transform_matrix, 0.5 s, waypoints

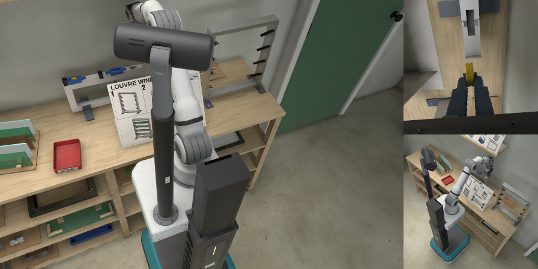R 669 -11 262, 1 -14 -99, 100 3 0, 9. Base. Camera -528 292 1202, 55 -30 -78, -39 -92 8
matrix: -0.025 1.000 0.008 0.669 0.990 0.026 -0.137 -0.011 -0.137 0.004 -0.991 0.262; gripper: 0.009
base: 0.000 0.000 0.000

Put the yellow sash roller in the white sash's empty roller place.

matrix: -0.026 1.000 0.001 0.674 1.000 0.026 -0.002 0.047 -0.002 0.001 -1.000 0.248; gripper: 0.000
